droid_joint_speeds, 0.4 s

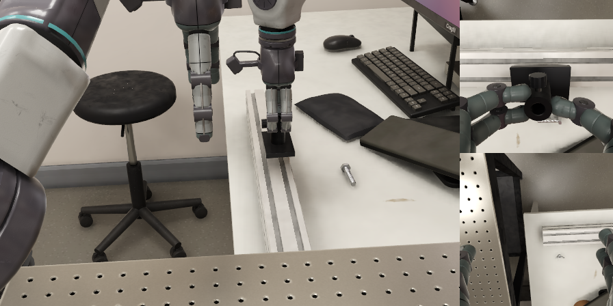R joints 142 41 -72 106 122 -115 -14, 572 -158 332, 0 0 -100, 0 100 0, 126, tips 0 -75 146, 12 74 147, -12 74 147. L joints 147 32 -121 81 -62 82 126, 688 148 135, 1 0 -100, 6 100 0, 16, tips 0 21 129, 12 -13 131, -12 -13 131. Torso joints 45. Camera 588 -795 615, 1 87 -49, 100 -4 -4

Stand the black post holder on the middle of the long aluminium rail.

[0.00, 0.00, 0.00, 0.00, 0.00, 0.00, 0.00, 0.00, 0.000, 0.000, 0.000, 0.000, 0.000, 0.000, 0.000, 0.000, 0.000, -0.01, 0.09, -0.06, 0.11, -0.04, -0.07, 0.37, 0.99, 0.000, 0.000, 0.000, 0.000, 0.000, 0.000, 0.000, 0.000, 0.000, 0.000]
